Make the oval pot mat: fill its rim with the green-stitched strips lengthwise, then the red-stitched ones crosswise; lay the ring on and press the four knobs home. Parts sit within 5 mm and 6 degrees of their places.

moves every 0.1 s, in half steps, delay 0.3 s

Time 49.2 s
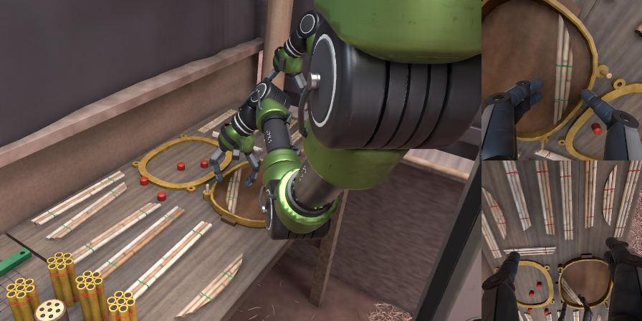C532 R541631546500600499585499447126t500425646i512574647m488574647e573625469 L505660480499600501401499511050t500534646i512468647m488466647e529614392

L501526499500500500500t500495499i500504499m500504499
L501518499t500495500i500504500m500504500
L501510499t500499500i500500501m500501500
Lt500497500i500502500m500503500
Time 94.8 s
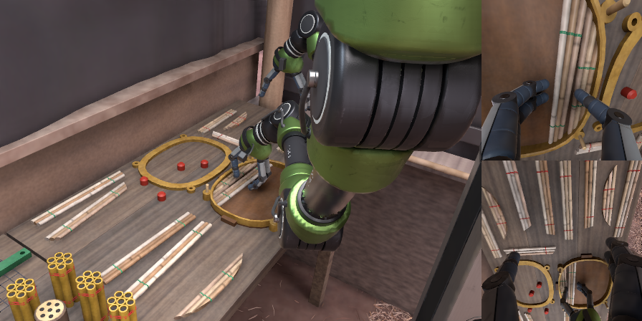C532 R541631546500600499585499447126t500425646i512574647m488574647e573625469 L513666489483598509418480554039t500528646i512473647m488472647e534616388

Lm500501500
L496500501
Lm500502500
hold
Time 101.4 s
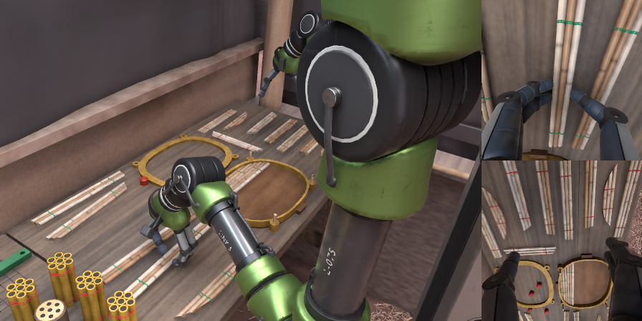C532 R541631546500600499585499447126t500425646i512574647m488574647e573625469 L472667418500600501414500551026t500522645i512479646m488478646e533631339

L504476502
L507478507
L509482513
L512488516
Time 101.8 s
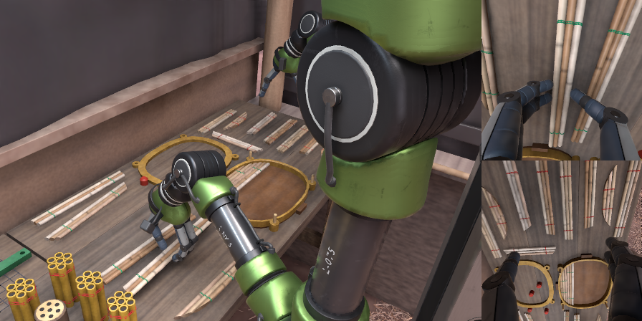C532 R541631546500600499585499447126t500425646i512574647m488574647e573625469 L472664418500600501414499551026t500522645i512479646m488478646e533631340

L515492519
L515496519
L514498517
L514498515
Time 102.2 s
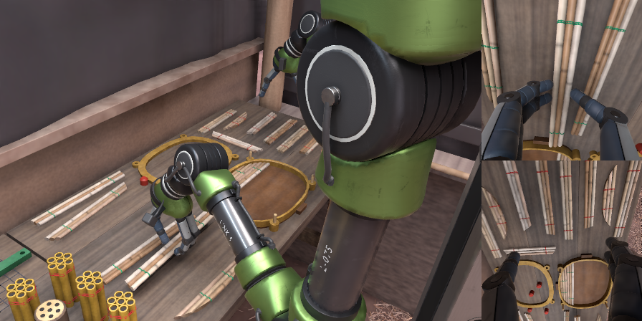C532 R541631546500600499585499447126t500425646i512574647m488574647e573625469 L474661420500600501414499551026t500522645i512479646m488478646e532631341

L511498512
L508498509
hold
hold
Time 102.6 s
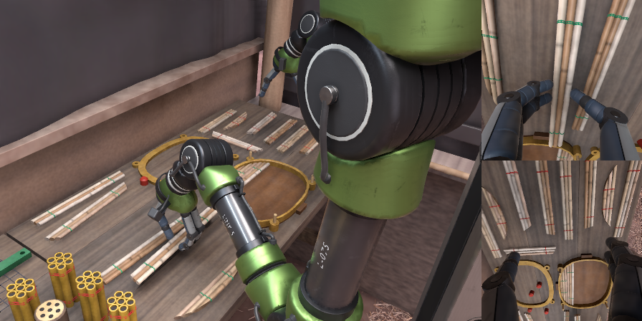C532 R541631546500600499585499447126t500425646i512574647m488574647e573625469 L476661424500600501414499551026t500522645i512479646m488478646e531630343

L501498499
hold
hold
L503498500
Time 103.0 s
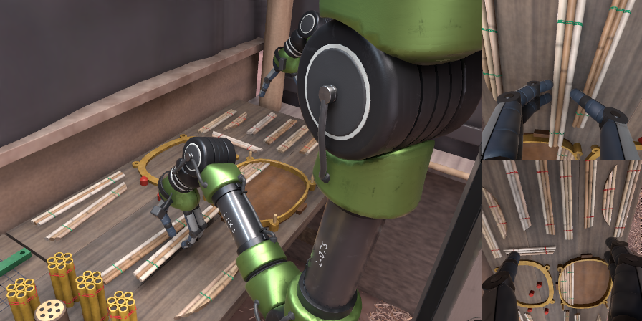C532 R541631546500600499585499447126t500425646i512574647m488574647e573625469 L476661425500600501414500551026t500522645i512479646m488478646e531630343

L504500504
L507500507
L511500512
L514500515501502501500
L516500518
L518500522
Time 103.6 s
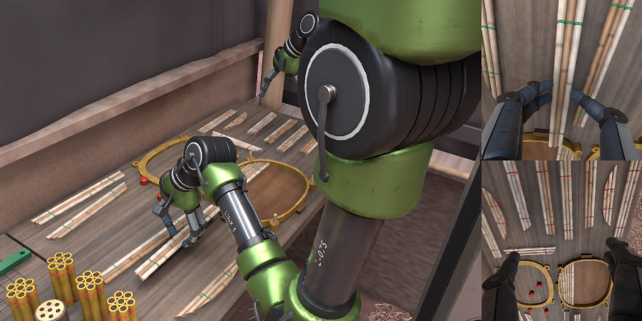C532 R541631546500600499585499447126t500425646i512574647m488574647e573625469 L477661426500600501414499551026t500522645i512479646m488478646e530630344

L519498523501500501500
L520498525
L520498525503500503500
L520498525
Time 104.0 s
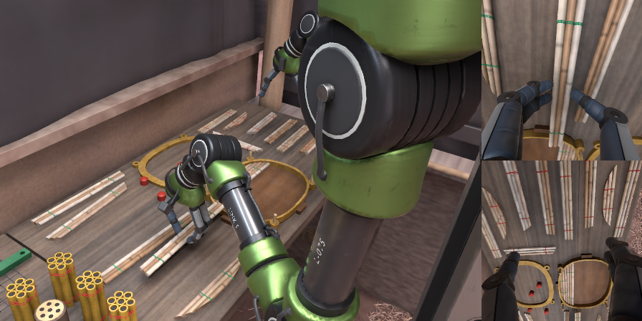C532 R541631546500600499585499447126t500425646i512574647m488574647e573625469 L480661429499600501415499552026t500522645i512479646m488478646e530630345

L519500523
L519500523501500501500
L519500523501500501500
L519500523
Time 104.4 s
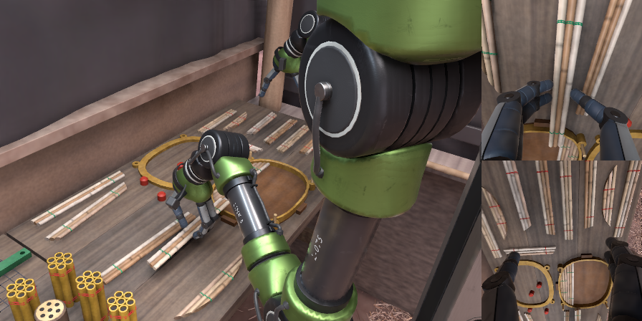C532 R541631546500600499585499447126t500425646i512574647m488574647e573625469 L482661433498600502415497552026t500522645i512479646m488478646e530630347

L520498525501500501500
L522498523503500503500
L522498523
L520498522
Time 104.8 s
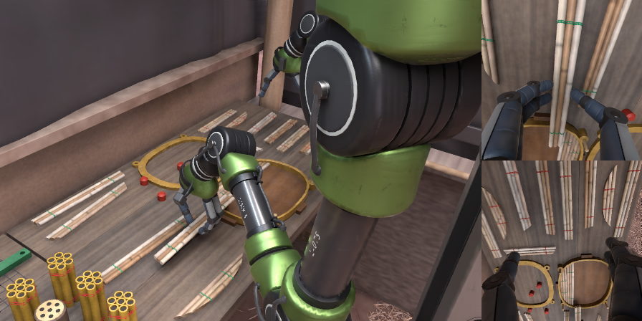C532 R541631546500600499585499447126t500425646i512574647m488574647e573625469 L485661437497600502415496552026t500522645i512479646m488478646e530630349

L519500523501502501500
L520500525
L519500526501502501500
L519498526503500503500
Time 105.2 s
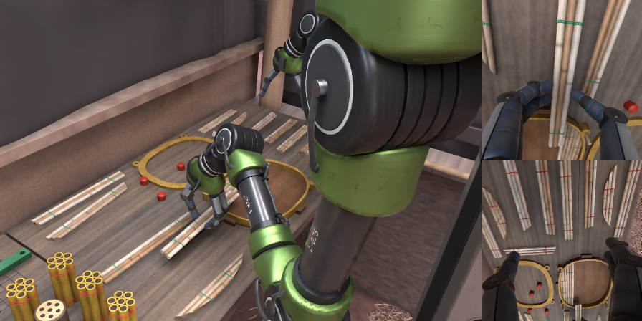C532 R541631546500600499585499447126t500425646i512574647m488574647e573625469 L488661441496600503415495552026t500522645i512479646m488478646e529630351

L519498526
L518498525
L518498525501500501500
L518498525
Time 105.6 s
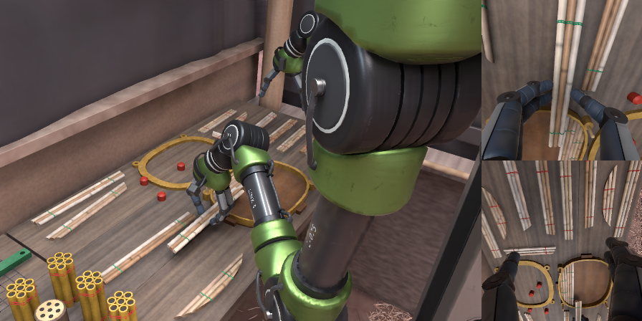C532 R541631546500600499585499447126t500425646i512574647m488574647e573625469 L491661446495600504415493552026t500522645i512479646m488478646e529629354

L518500525501500501500
L519500523503502503500
L522500523
L522498523
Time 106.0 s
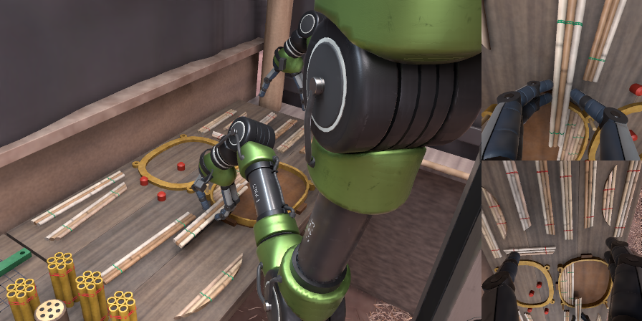C532 R541631546500600499585499447126t500425646i512574647m488574647e573625469 L494661450494600504415493552026t500522645i512479646m488478646e529629357

L522498523501500501500
L520498525501500501500
L520500525
L519498526503500503500
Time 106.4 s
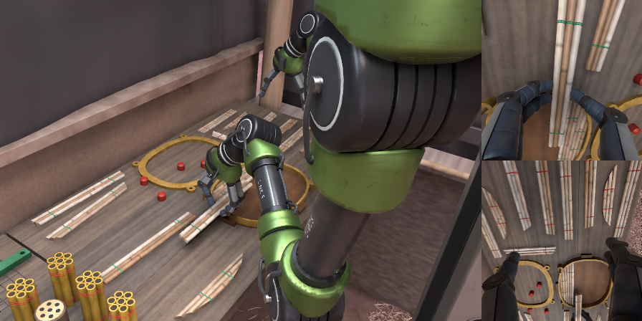C532 R541631546500600499585499447126t500425646i512574647m488574647e573625469 L497661454493600505416491553026t500522645i512479646m488478646e530628360

L520498525
L520498525
L522498523501500501500
L520498525
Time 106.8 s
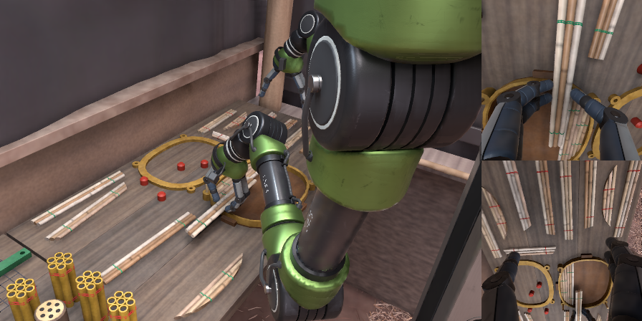C532 R541631546500600499585499447126t500425646i512574647m488574647e573625469 L500661458492599506416490553026t500522645i512479646m488478646e530627363

L520498525501500501500
L520498525503500503500
L522500523
L520498525
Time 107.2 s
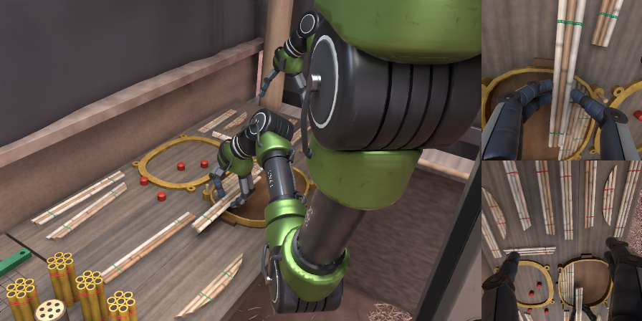C532 R541631546500600499585499447126t500425646i512574647m488574647e573625469 L503661463491599506416489553026t500522645i512479646m488478646e531626366

L519500523501502501500
L518500525
L520498525501502501500
L520498525503500503500
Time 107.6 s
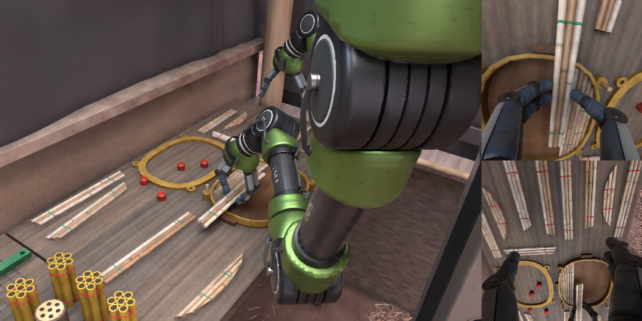C532 R541631546500600499585499447126t500425646i512574647m488574647e573625469 L506661467490599507416487553026t500522645i512479646m488478646e531625369

L520498525
L519500523
L519498523501500501500
L520498525501500501500
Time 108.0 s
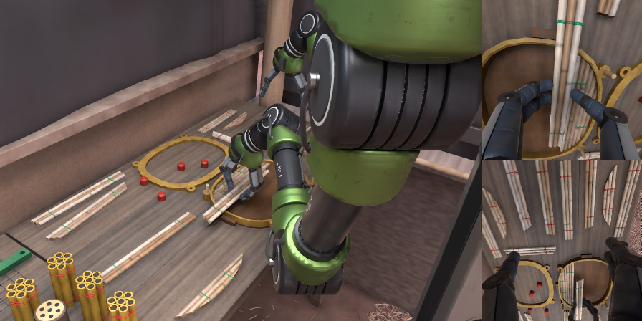C532 R541631546500600499585499447126t500425646i512574647m488574647e573625469 L509661471489599508416486553026t500522645i512479646m488478646e532624372

L522498523
L520498525503500503500
L520500525
L520500525
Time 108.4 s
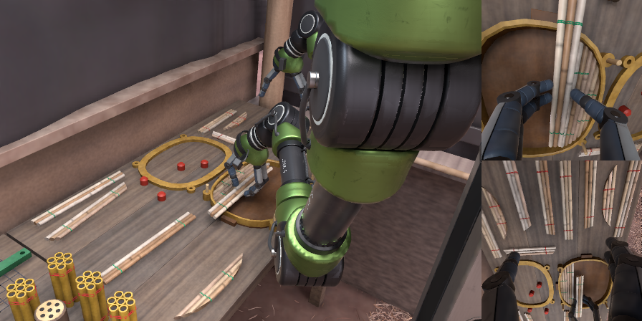C532 R541631546500600499585499447126t500425646i512574647m488574647e573625469 L512661475488599508417485553026t500522645i512479646m488478646e533623376

L520500525501502501500
L519498523
L518498522501502501500
L516496518
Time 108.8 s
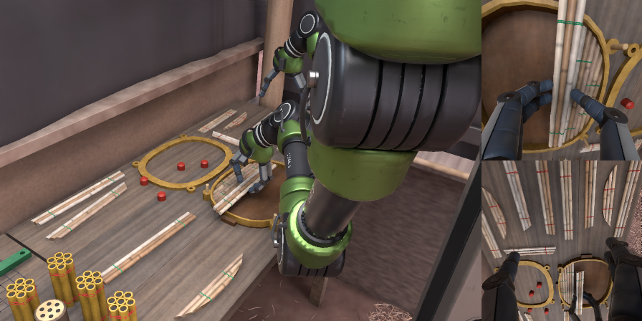C532 R541631546500600499585499447126t500425646i512574647m488574647e573625469 L515661479487599509417484553026t500522645i512479646m488478646e534621379

L515496516501500501500
L511498512501500501500
L508498509
L505498506
